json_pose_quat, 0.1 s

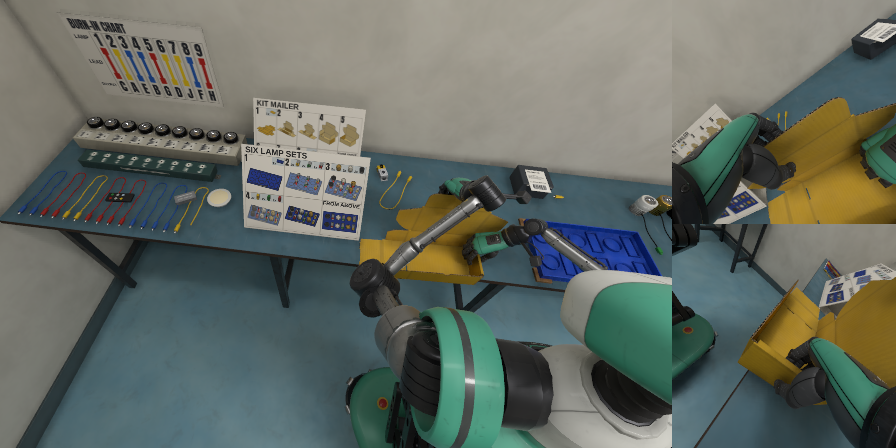R 481 -58 837, 0 1 -100, -9 100 1, 5, tips 17 39 122, 21 59 125, 4 59 124, -13 59 121, -28 58 109. L 527 78 1049, 5 0 -100, -100 -6 -5, 24, tips 15 -30 124, 21 -69 125, 4 -68 124, -13 -66 121, -27 -67 109. Base. Camera -83 385 1746, 58 4 -82, 13 -99 5
{"right": {"position": [0.481, -0.058, 0.837], "rotation": [0.000, -0.045, 0.999, 0.003], "gripper": 0.005, "thumb": [0.017, 0.039, 0.122], "index": [0.021, 0.059, 0.125], "middle": [0.004, 0.059, 0.124], "ring": [-0.013, 0.059, 0.121], "little": [-0.028, 0.058, 0.109]}, "left": {"position": [0.527, 0.078, 1.049], "rotation": [0.019, -0.729, 0.684, -0.018], "gripper": 0.024, "thumb": [0.015, -0.030, 0.124], "index": [0.021, -0.069, 0.125], "middle": [0.004, -0.068, 0.124], "ring": [-0.013, -0.066, 0.121], "little": [-0.027, -0.067, 0.109]}, "base": [0.000, 0.000, 0.000]}

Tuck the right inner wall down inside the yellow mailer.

{"right": {"position": [0.480, -0.059, 0.833], "rotation": [-0.001, -0.044, 0.999, 0.001], "gripper": 0.001, "thumb": [0.018, 0.052, 0.118], "index": [0.020, 0.051, 0.123], "middle": [0.004, 0.057, 0.123], "ring": [-0.013, 0.057, 0.121], "little": [-0.029, 0.058, 0.109]}, "left": {"position": [0.532, 0.078, 1.068], "rotation": [0.031, -0.729, 0.683, -0.031], "gripper": 0.023, "thumb": [0.015, -0.028, 0.124], "index": [0.021, -0.066, 0.125], "middle": [0.004, -0.066, 0.125], "little": [-0.027, -0.068, 0.109]}}
